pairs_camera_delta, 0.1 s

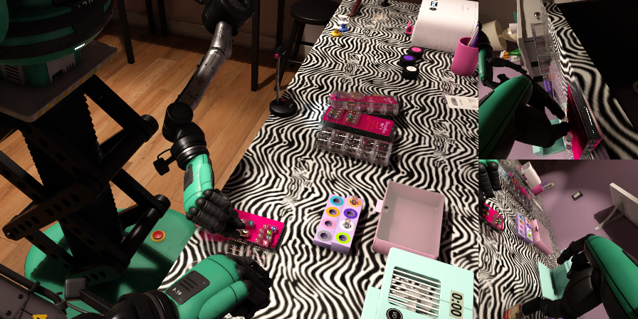R 12 184 548, 57 54 62, 54 -81 22, 40, tips 15 9 125, 15 84 126, 6 43 74, -10 40 66, -22 40 60. L -7 120 760, 78 62 11, 34 -56 75, 0, tips 15 -36 124, 16 -55 126, 6 -45 65, -10 -42 57, -22 -41 52. Camera 614, 0 -75 -66

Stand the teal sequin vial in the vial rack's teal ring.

R: position x=+0 y=+0 z=+0 grip=-1 thumb thumb_x=+0 thumb_y=-1 thumb_z=+0 index index_x=+0 index_y=+0 index_z=+0 middle middle_x=+0 middle_y=+0 middle_z=+0 ring ring_x=+0 ring_y=+0 ring_z=+0 little little_x=+0 little_y=+0 little_z=-1 | L: position x=+0 y=-1 z=-1 thumb thumb_x=+2 thumb_y=-8 thumb_z=-2 index index_x=+1 index_y=+8 index_z=-3 middle middle_x=+0 middle_y=+0 middle_z=+0 ring ring_x=+0 ring_y=+1 ring_z=+1 little little_x=+1 little_y=+1 little_z=+1
